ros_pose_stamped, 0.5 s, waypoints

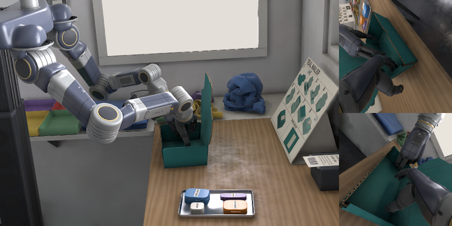R 537 -31 55, 20 3 -98, -9 100 1, 89, tips 15 -5 124, 24 98 125, 7 99 126, -10 41 65, -22 39 58. L 506 120 53, 40 39 -83, -24 92 31, 51, tips 15 -13 124, 24 -80 125, 6 -80 125, -10 -40 67, -22 -39 59. Base. Camera 538 -1770 810, -3 94 -34, 100 1 -6
right_pose: {position: {x: 0.5367, y: -0.0308, z: 0.0546}, orientation: {x: -0.044, y: 0.994, z: 0.011, w: 0.101}}
right_gripper: {position: 0.0886}
right_thumb: {thumb_x: 0.0145, thumb_y: -0.0050, thumb_z: 0.1242}
right_index: {index_x: 0.0241, index_y: 0.0985, index_z: 0.1250}
right_middle: {middle_x: 0.0066, middle_y: 0.0986, middle_z: 0.1256}
right_ring: {ring_x: -0.0101, ring_y: 0.0406, ring_z: 0.0646}
right_little: {little_x: -0.0219, little_y: 0.0391, little_z: 0.0583}
left_pose: {position: {x: 0.5061, y: 0.1198, z: 0.0525}, orientation: {x: -0.083, y: 0.953, z: 0.184, w: 0.227}}
left_gripper: {position: 0.0514}
left_thumb: {thumb_x: 0.0151, thumb_y: -0.0135, thumb_z: 0.1241}
left_index: {index_x: 0.0239, index_y: -0.0796, index_z: 0.1252}
left_middle: {middle_x: 0.0060, middle_y: -0.0801, middle_z: 0.1251}
left_ring: {ring_x: -0.0103, ring_y: -0.0402, ring_z: 0.0669}
left_little: {little_x: -0.0217, little_y: -0.0389, little_z: 0.0592}
base: {forward: 0.0000, left: 0.0000, turn_left: 0.000}

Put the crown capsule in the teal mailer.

right_pose: {position: {x: 0.5344, y: -0.0373, z: 0.0869}, orientation: {x: -0.026, y: 0.994, z: 0.013, w: 0.104}}
right_gripper: {position: 0.0887}
right_thumb: {thumb_x: 0.0147, thumb_y: -0.0051, thumb_z: 0.1242}
right_index: {index_x: 0.0242, index_y: 0.0986, index_z: 0.1250}
right_middle: {middle_x: 0.0065, middle_y: 0.0985, middle_z: 0.1256}
right_ring: {ring_x: -0.0101, ring_y: 0.0406, ring_z: 0.0647}
right_little: {little_x: -0.0217, little_y: 0.0392, little_z: 0.0586}
left_pose: {position: {x: 0.5062, y: 0.1150, z: 0.0701}, orientation: {x: -0.073, y: 0.963, z: 0.130, w: 0.223}}
left_gripper: {position: 0.0516}
left_thumb: {thumb_x: 0.0146, thumb_y: -0.0128, thumb_z: 0.1246}
left_index: {index_x: 0.0237, index_y: -0.0790, index_z: 0.1252}
left_middle: {middle_x: 0.0059, middle_y: -0.0801, middle_z: 0.1251}
left_ring: {ring_x: -0.0104, ring_y: -0.0406, ring_z: 0.0672}
left_little: {little_x: -0.0212, little_y: -0.0392, little_z: 0.0589}
